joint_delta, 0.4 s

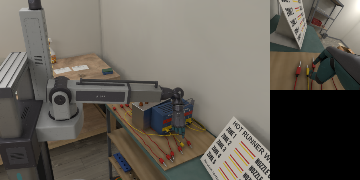R joints -2 83 156 -38 -87 115, 701 -98 937, 18 -5 -98, -28 -96 0, 8, tips 15 28 122, 15 67 123, 6 36 87, -8 31 78, -18 32 70. Torso joints 704. Base. Camera 249 -1257 1884, 13 87 -48, 99 -14 1

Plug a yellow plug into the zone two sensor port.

R501496537521401643499t500500500i500501500m500500500r500500499l500500501 B500500500
